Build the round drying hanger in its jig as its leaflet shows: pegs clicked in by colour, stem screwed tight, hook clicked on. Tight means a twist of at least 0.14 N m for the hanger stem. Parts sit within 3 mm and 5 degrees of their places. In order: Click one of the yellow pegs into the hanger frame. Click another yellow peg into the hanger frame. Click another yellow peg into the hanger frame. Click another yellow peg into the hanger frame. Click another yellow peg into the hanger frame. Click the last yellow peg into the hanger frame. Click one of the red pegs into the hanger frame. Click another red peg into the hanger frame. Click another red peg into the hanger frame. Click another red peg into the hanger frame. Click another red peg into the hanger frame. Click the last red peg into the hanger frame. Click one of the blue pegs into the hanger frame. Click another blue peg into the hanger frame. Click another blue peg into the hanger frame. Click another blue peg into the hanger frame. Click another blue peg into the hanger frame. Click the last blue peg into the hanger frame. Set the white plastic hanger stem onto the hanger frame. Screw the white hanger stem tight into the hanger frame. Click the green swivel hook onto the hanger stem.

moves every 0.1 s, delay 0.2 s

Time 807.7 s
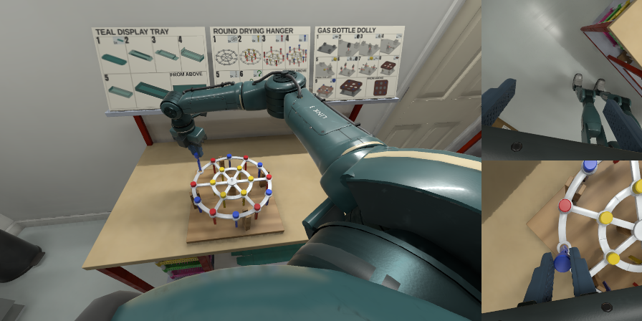C542 R458601375508598519592500460021e525534347 L363567247500600500580500561110e385509175 E463542

R498511500
R500517500
R501523500
R501527500
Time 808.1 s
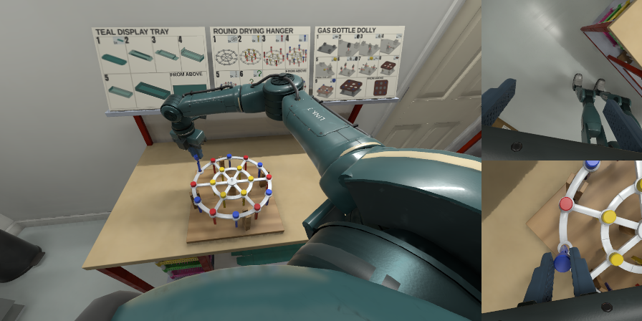C542 R458605375508598519592500460021e524536346 L363567247500600500580500561110e385509175 E463542

R501528500
R501525500e498508499
R501524500
R501522501
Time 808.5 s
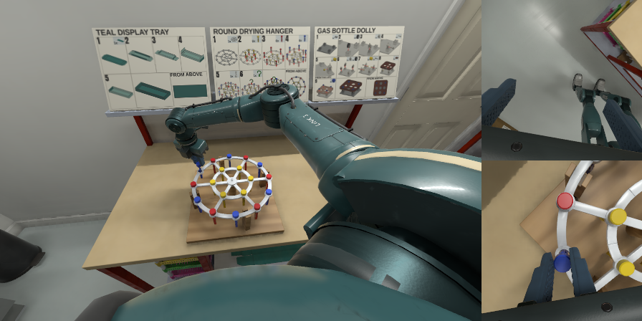C542 R458614375508598520591501460021e523541347 L363567247500600500580500561110e385509176 E463542

R501520501
R501516502
R501513502
R501510502
